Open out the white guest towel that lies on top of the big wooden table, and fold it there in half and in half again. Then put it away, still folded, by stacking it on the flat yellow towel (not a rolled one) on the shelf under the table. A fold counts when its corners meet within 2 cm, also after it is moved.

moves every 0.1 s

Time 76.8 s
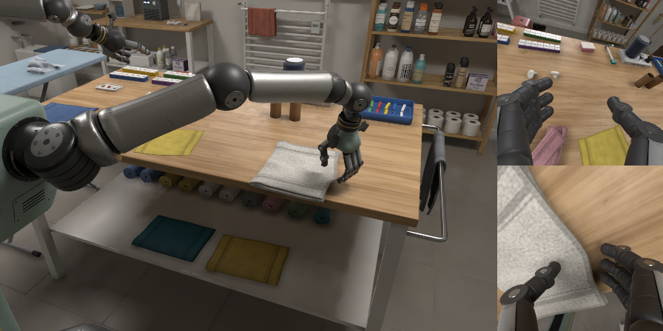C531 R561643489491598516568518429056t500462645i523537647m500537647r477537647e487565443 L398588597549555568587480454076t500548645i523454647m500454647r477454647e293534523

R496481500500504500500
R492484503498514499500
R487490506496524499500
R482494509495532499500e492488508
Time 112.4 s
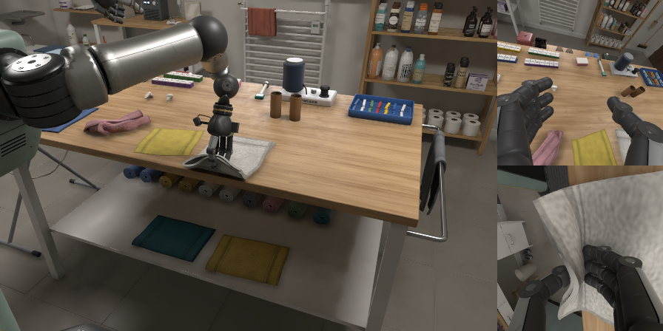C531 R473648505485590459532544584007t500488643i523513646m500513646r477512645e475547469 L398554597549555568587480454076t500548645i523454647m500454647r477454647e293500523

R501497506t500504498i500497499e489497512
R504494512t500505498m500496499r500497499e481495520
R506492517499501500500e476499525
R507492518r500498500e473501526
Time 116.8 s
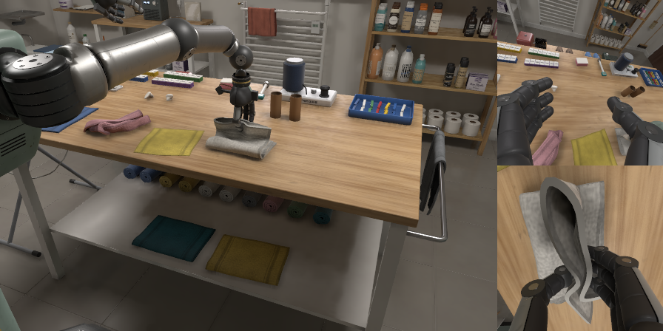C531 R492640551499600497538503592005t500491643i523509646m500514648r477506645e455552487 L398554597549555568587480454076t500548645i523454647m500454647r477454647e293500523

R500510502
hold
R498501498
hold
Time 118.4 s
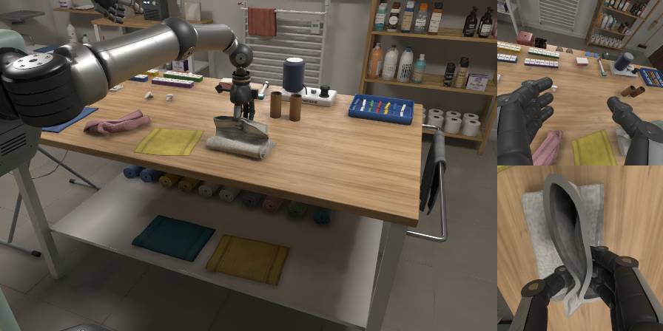C531 R492637551499600497536504593005t500491643i523510646m500514648r477506645e456550487 L398554597549555568587480454076t500548645i523454647m500454647r477454647e293500523

R495480487496497501500
R494482485494498502500
R492485483494498502500
R491489481494498502500e495500504
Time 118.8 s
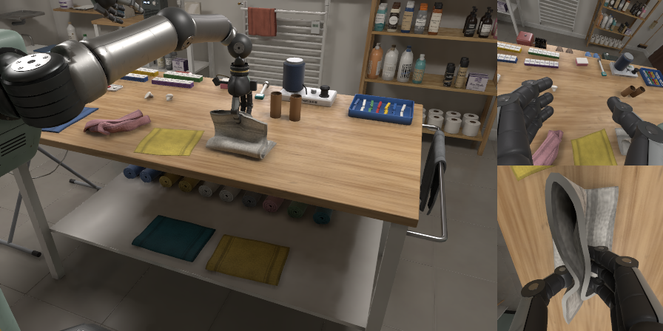C531 R490629546497599489532511594005t500491643i523510646m500514647r477506645e455545487 L398554597549555568587480454076t500548645i523454647m500454647r477454647e293500523

R490495478493499503500e495502504
R490501477492500503500e494507504
R491504478493500502500
R492506482494500501500
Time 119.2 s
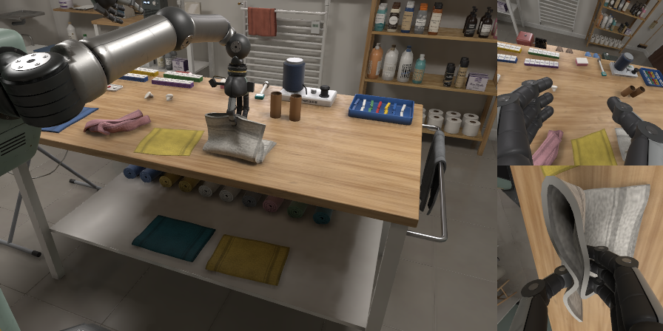C531 R486629537493598479530522593005t500491643i523510646m500514647r477506645e454546487 L398554597549555568587480454076t500548645i523454647m500454647r477454647e293499523

R495503488497500501500
hold
hold
hold
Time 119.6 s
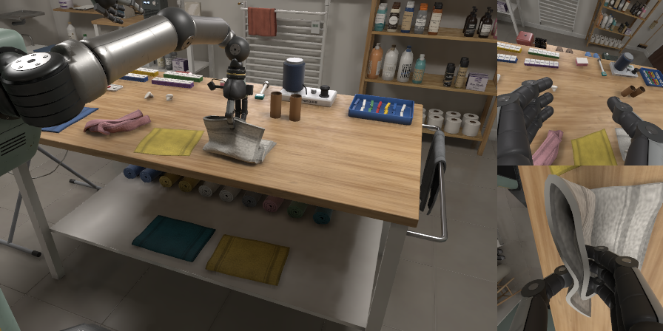C531 R486630535492597477530525592005t500491644i523509646m500514647r477506645e454546487 L398554597549555568587480454076t500548645i523454647m500454647r477454647e293499523

hold
hold
hold
hold
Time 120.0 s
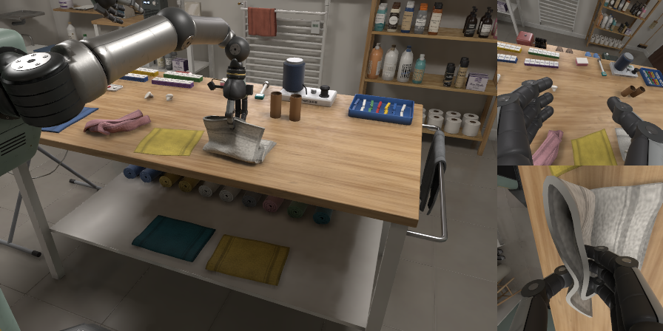C531 R486630535492597477530525592005t500491644i523509646m500514647r477506645e454546487 L398554597549555568587480454076t500548645i523454647m500454647r477454647e293499523

hold
hold
hold
R500506501501501499500
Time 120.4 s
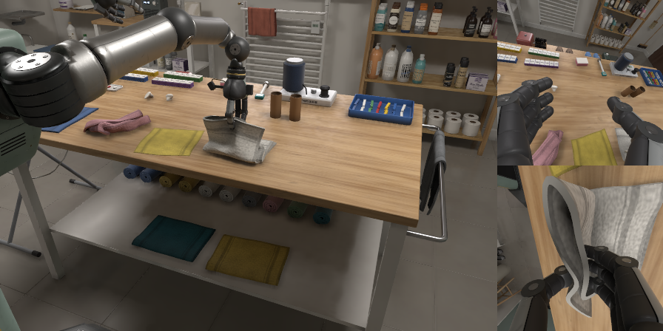C531 R486630535492597477530525592005t500491644i523509646m500514647r477506645e454546487 L398554597549555568587480454076t500548645i523454647m500454647r477454647e293499523

R502513506503501499500
R502515508505500499500e503508498
R503514509505501498500e508500496
R504511509506501498500e505502496
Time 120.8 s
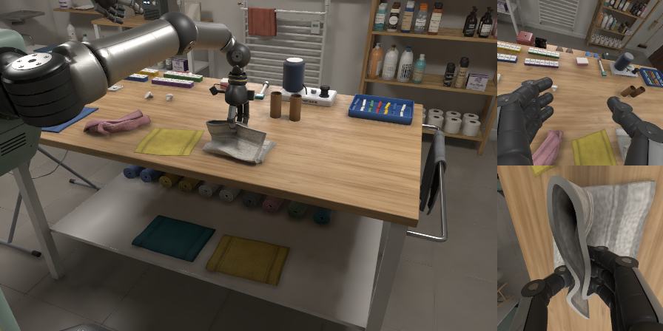C531 R487636539494598482532519593005t500491643i523509646m500514647r477506645e456548486 L398554597549555568587480454076t500548645i523454647m500454647r477454647e293500523

R504509511506501498500e500507500
R504508513506502498500
R504507513505501498500
R504505512505501498500
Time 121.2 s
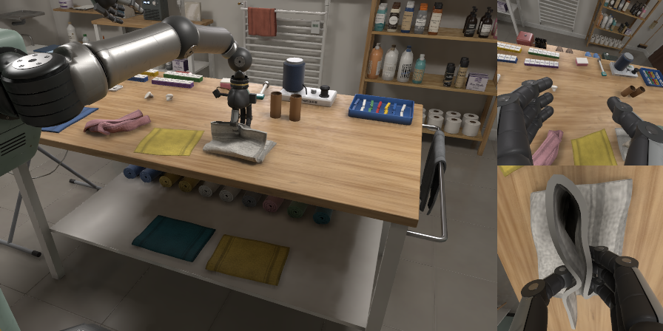C531 R490640546496599490534511593005t500491643i523509646m500514647r477506645e456551487 L398554597549555568587480454076t500548645i523454647m500454647r477454647e293499523

R504503511505501498500
R504503510504501498500
R502502509503501498500
R501500505503500499500
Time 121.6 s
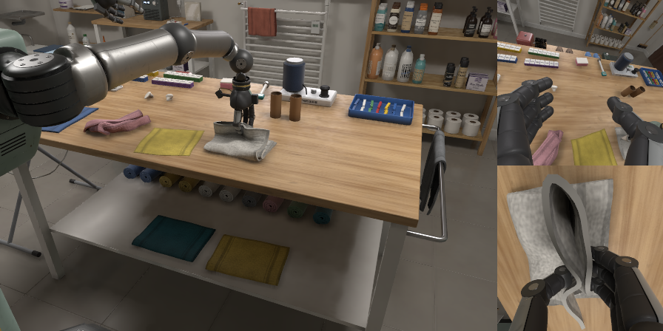C531 R492642551499600496536504593005t500491643i523510646m500514648r477506645e453555488 L398554597549555568587480454076t500548645i523454647m500454647r477454647e293499523

hold
hold
hold
hold
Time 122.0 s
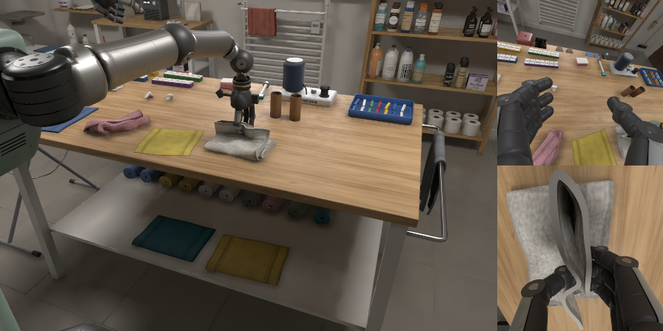C531 R492642552499600497536503593005t500491643i523510646m500514648r477506645e454555488 L398554597549555568587480454076t500548645i523454647m500454647r477454647e293499523

hold
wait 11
R502497500502499499500
R505495503503497499500
R506497505503497499500
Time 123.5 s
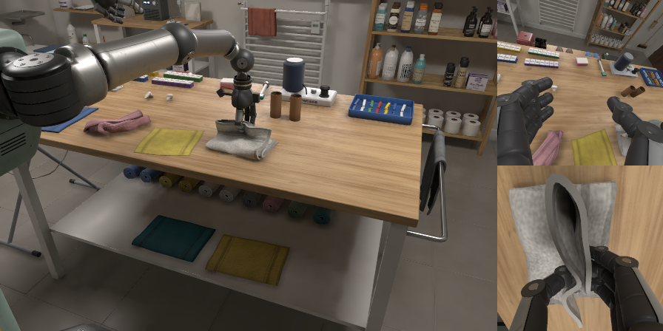C531 R494641553500600499534501594005t500491643i523510646m500514648r477506645e454555488 L398554597549555568587480454076t500548645i523454647m500454647r477454647e293499523

R504502506503497499500
hold
hold
R499498498
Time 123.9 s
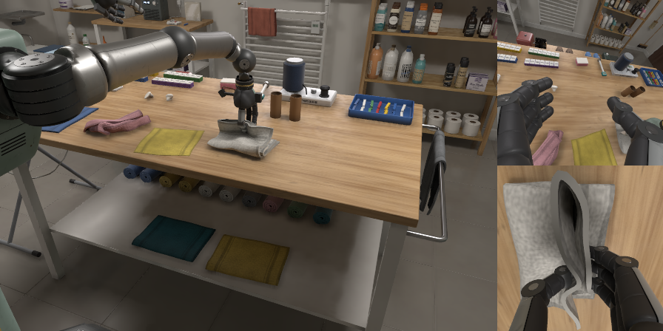C531 R495642555500600501531498595005t500491643i523510646m500514648r477506645e453556489 L398554597549555568587480454076t500548645i523454647m500454647r477454647e293499523

hold
hold
hold
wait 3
R500497498501495500500e495509504
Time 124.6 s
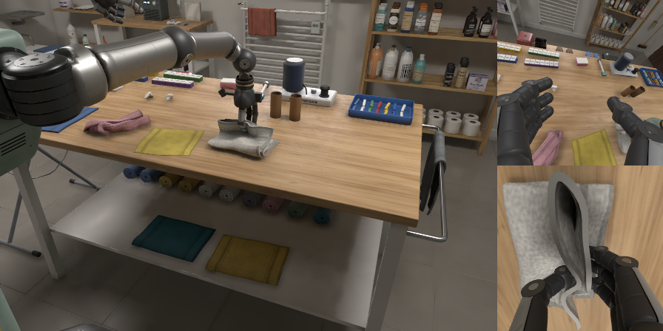C531 R495642556500600502530498595005t500491643i523510646m500514648r477506645e453557489 L398554597549555568587480454076t500548645i523454647m500454647r477454647e293499523

R501496499501491500500
R499498499501493500500
hold
hold
